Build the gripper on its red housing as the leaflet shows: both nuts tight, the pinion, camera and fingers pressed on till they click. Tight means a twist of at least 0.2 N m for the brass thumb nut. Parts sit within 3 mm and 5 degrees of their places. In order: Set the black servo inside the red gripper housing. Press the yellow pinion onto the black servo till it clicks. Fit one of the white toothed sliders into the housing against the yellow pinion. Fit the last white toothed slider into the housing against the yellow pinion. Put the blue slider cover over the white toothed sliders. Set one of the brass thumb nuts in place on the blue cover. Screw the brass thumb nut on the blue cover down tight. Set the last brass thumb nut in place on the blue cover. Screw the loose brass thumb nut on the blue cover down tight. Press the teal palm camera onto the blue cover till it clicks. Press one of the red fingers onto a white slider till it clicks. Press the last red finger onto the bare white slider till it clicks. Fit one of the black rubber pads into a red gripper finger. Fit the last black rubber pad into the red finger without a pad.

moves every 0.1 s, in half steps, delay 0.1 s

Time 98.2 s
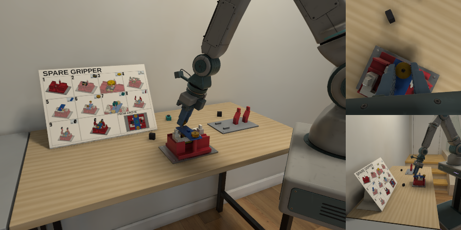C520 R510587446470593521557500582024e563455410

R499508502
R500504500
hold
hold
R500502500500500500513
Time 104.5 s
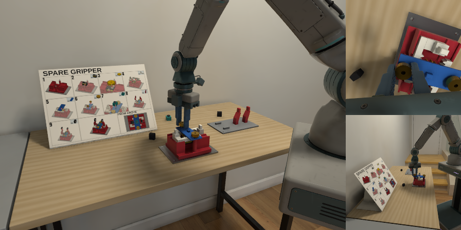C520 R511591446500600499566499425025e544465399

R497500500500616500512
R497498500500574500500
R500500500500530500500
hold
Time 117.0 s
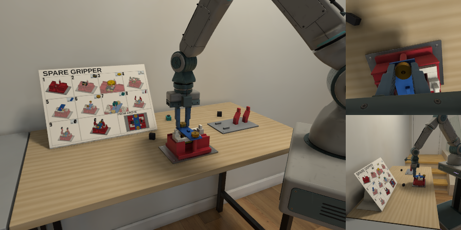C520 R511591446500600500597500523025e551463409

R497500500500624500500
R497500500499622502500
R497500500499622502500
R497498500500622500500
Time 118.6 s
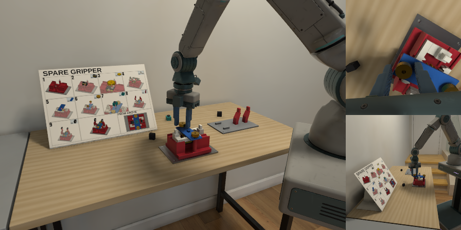C520 R511591446500600500590500457037e547464403

R499500502500378500500
R502498501501376498500
R500498500501376498500
R500500500500378500500
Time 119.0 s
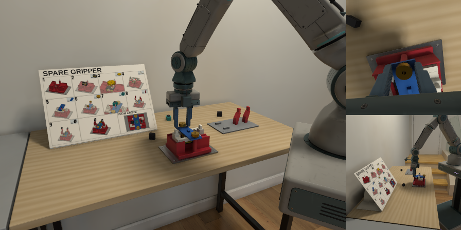C520 R510591446500600500595500530037e552463410

R500500500500378500500
R500500500500378500500
R501500498501376498500
R502500501501376498500
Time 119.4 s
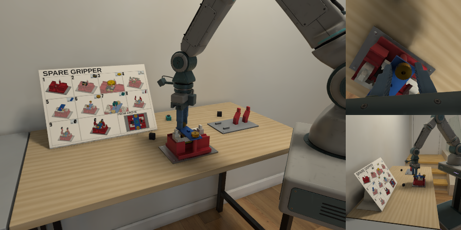C520 R510590446500600500530500596037e557462417

R502500501500378500500
R500500500500378500500
R501500498500378500500
R501500498501376498500
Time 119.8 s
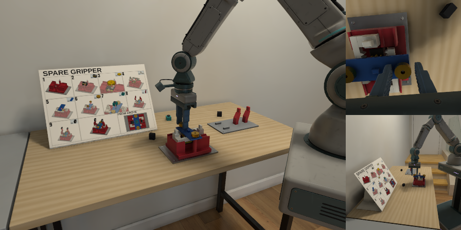C520 R511590446500600500447500585037e562463425

R502500501501376498500
R500500500500378500500
R500500500500378500500
R501500498500378500500
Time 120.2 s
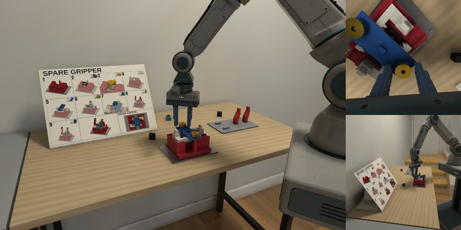C520 R510590446500600500401500515037e567465432

R500498500500376500500
R500500500500384500500
R502500501500424500500
hold
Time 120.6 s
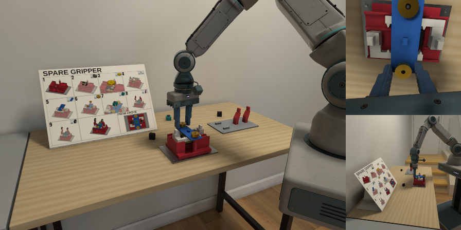C520 R511590446500600500423500436037e573469440

hold
R500500500
hold
R499500502500500500463
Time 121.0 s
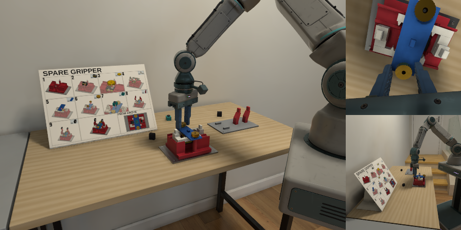C520 R511590446500600500433500426037e574470442

R497500500
hold
hold
R499500502500526500500
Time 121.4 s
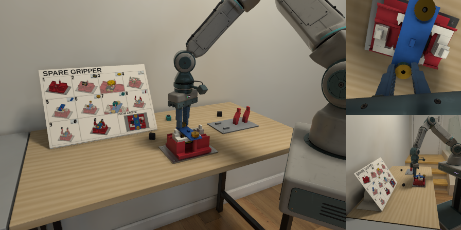C520 R511590446500600500433500426025e573470442

R500500500500572500500
R500500500500608500500
R500500500500622500500
R499500502500624500500
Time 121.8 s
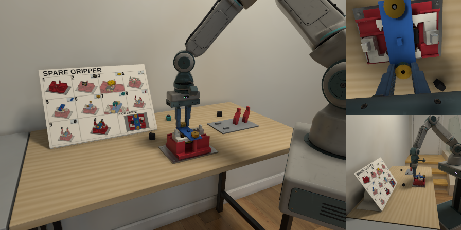C520 R511590446500600500405500470025e571468438

R499500502500624500500
R497500500500622500500
R497500500500622500500
R497500500500624500500
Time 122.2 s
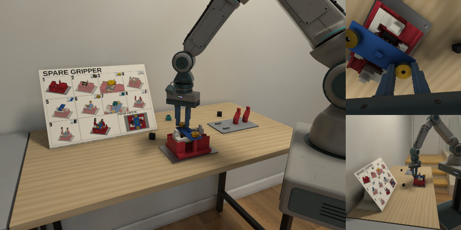C520 R511590446500600500410500543025e565465430

R497500500500624500500
R497500500500622500500
R497500500500622500500
R497500500500624500500
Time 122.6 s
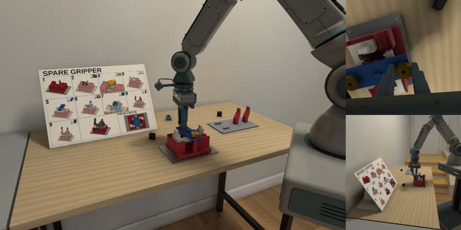C520 R511590446500600500484500599025e560463422

R497500500500624500500
R497500500500624500500
R497500500499622502500
R497500500500622503500
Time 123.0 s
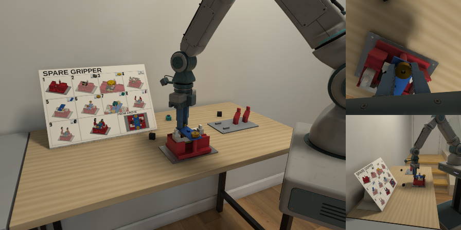C520 R511590446501600500565500576025e555462415

R498500499502622501500
R498500499500624500500
R498500499499624502500
R498500499499624502500
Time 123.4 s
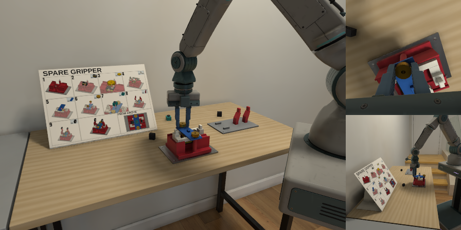C520 R511591446500600500599500512025e550463408

R497500500500622500500
R497500500500622500500
R497500500500624500500
R497500500500624500500
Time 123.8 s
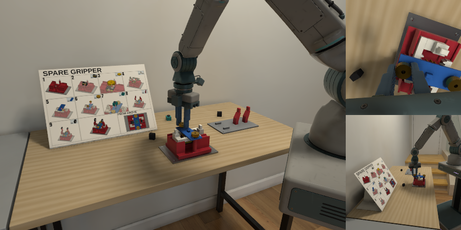C520 R511591446501600500566499425025e545465400

R496500499502622501500
R496500499502596501512
R496500499502552501500
R498500499
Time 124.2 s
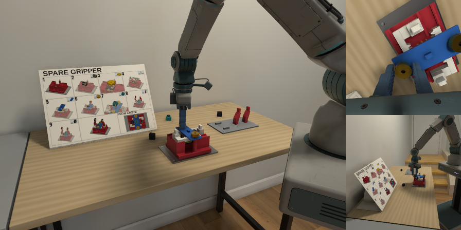C520 R511591446500600500503500400030e539468393

R503502500500502500500
R503500500500474500500
R500500500500428500500
R502500501500392500500
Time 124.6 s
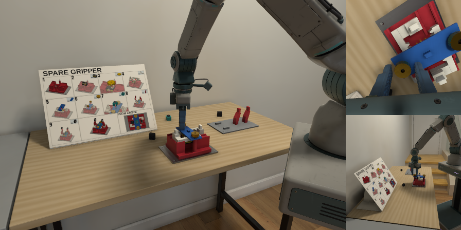C520 R510591446500600500507500400037e539468392

R502500501500378500500
R500500500500376500500
R500498500500376500500
R500500500501378498500
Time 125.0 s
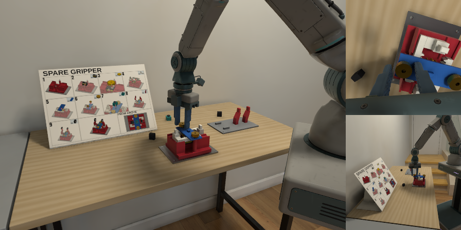C520 R510591446500600500579500439037e545465400

R500500500501378498500
R500500500500376500500
R502500501500376500500
R502500501500378500500
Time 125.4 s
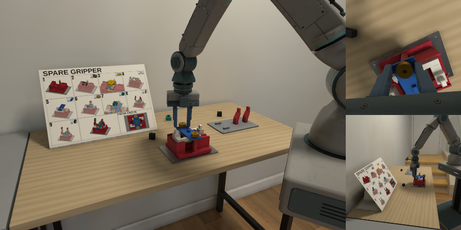C520 R510591446500600500598500520037e550463407

R500500500501378498500
R500498500501378498500
R500500500500376500500
R500500500500376500500
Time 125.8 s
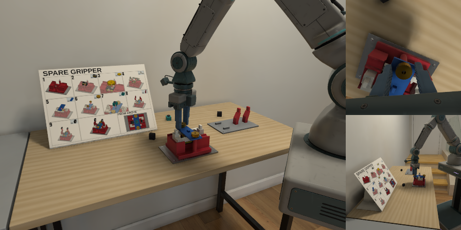C520 R510590446500600500549500587037e555462415

R500500500500378500500
R500500500501378498500
R500500500501378498500
R502500501500376500500
